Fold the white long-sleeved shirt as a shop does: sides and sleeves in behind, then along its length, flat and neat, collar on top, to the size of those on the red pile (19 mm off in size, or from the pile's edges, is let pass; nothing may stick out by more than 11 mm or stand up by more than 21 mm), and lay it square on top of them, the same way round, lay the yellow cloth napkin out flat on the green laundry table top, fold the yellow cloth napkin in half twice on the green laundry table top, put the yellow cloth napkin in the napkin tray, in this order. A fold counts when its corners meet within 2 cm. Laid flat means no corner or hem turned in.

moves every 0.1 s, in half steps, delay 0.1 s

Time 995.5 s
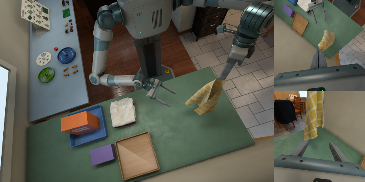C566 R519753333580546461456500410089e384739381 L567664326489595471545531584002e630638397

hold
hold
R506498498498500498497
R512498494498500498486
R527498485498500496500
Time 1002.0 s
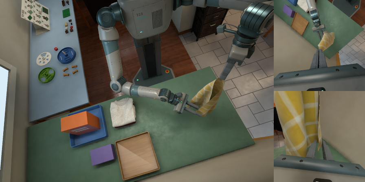C566 R563754307585535461459500409024e425738363 L567665326489595471545531584002e630638397

hold
hold
hold
hold
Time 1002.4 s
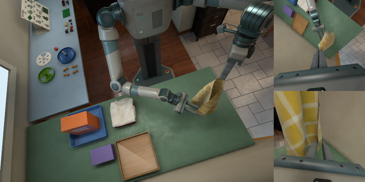C566 R563754307585535461459500409024e425738363 L567665326489595471545531584002e630638397

hold
hold
hold
hold
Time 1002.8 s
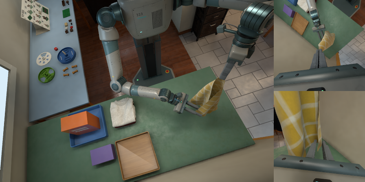C566 R563754307585535461459500409024e425738363 L567665326489595471545531584002e630638397

hold
hold
hold
hold
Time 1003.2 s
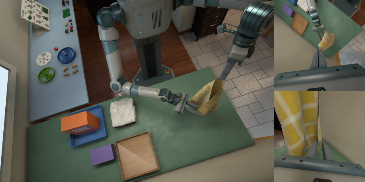C566 R563754307585535461459500409024e425738363 L567665326489595471545531584002e630638397

hold
hold
hold
hold
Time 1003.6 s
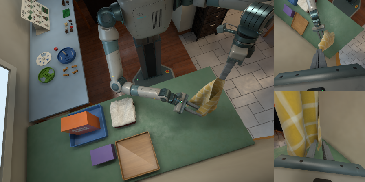C566 R563754307585535461459500409024e425738363 L567665326489595471545531584002e630638397

hold
hold
hold
hold
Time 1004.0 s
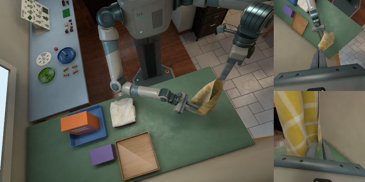C566 R563754307585535461459500409024e425738363 L567665326489595471545531584002e630638397

hold
hold
hold
hold
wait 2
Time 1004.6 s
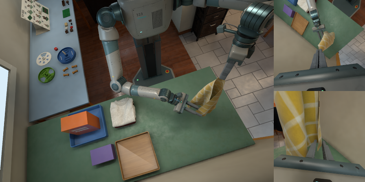C566 R563754307585535461459500409024e425738363 L567665326489595471545531584002e630638397

hold
hold
hold
hold
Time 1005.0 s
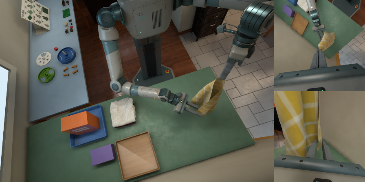C566 R563754307585535461459500409024e425738363 L567665326489595471545531584002e630638397

hold
hold
hold
hold
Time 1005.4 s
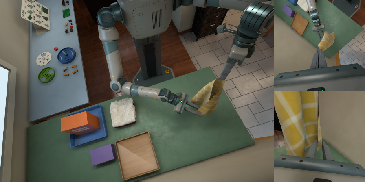C566 R563754307585535461459500409024e425738363 L567665326489595471545531584002e630638397

hold
hold
hold
hold
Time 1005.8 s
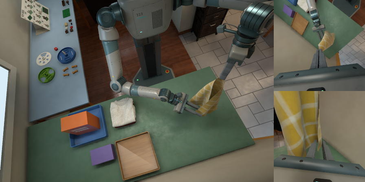C566 R563754307585535461459500409024e425738363 L567665326489595471545531584002e630638397

hold
hold
R498498502500500500490
R498498502500500500490
hold
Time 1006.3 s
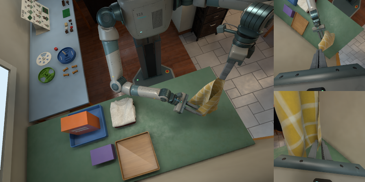C566 R563754307585535461459500409014e425738363 L567665326489595471545531584002e630638397

hold
R498496502500500500493
R498496502500500500493
hold
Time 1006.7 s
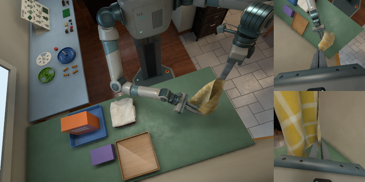C566 R563754307585535461459500409004e425738363 L567665326489595471545531584002e630638397

R498498502500500498505
R496498502500500498495
hold
hold
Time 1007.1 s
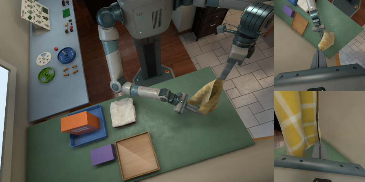C566 R563754307586534461459500409002e425738363 L567665326489595471545531584002e630638397

hold
hold
hold
hold
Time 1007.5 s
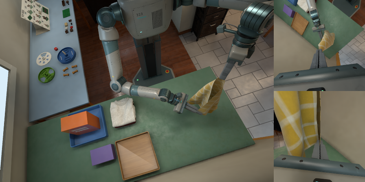C566 R563754307586534461459500409002e425738364 L567665326489595471545531584002e630638397

hold
hold
hold
hold
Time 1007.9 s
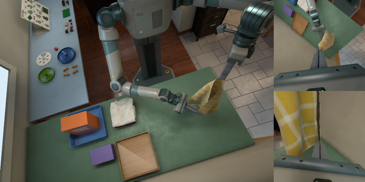C566 R563754307586534461459500409002e425738364 L567665326489595471545531584002e630638397

R494498504
R486496505500498502500
R472494507
R460492508500496504500
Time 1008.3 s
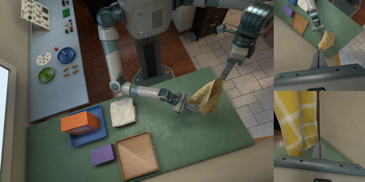C566 R561754308586535462459500409002e424738363 L567665326489595471545531584002e630638397

R452490510502494504500
R448488510502494506500
R448488508504492506500
R448486508504490508500
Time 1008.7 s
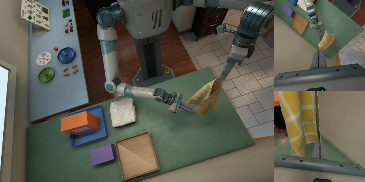C566 R553752309585538464462499408002e417735361 L567664326489595471545531584002e630638397

R448484506504490510500
R448482506504490510500
R450482506504488510500e450442456
R454482506504490508500
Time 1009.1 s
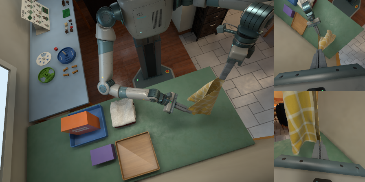C566 R545750310585543470467499406002e407728356 L567665326489595471545531584002e630638397

R462484509502490506500
R472486507502494504500
hold
hold
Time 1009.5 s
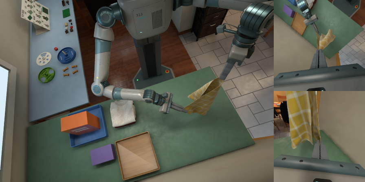C566 R538747310585547474471499404002e400721351 L567664326489595471545531584002e630638397

hold
R498498502
hold
hold
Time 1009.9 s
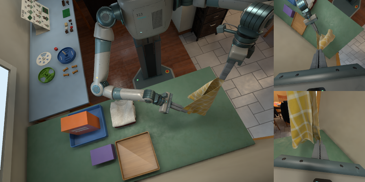C566 R538747311585547475472500404002e399720351 L567665326489595471545531584002e630638397

hold
hold
hold
hold
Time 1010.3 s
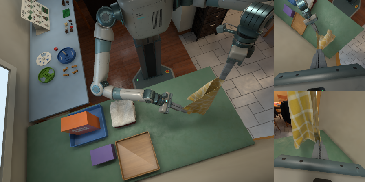C566 R538747310585547475472500404002e399720351 L567664326489595471545531584002e630638397

hold
hold
hold
hold
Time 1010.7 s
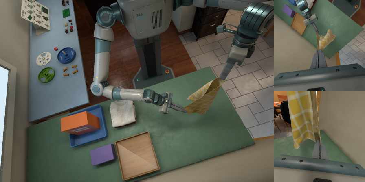C566 R538747310585547475472500404002e399720351 L567665326489595471545531584002e630638397

hold
hold
hold
hold
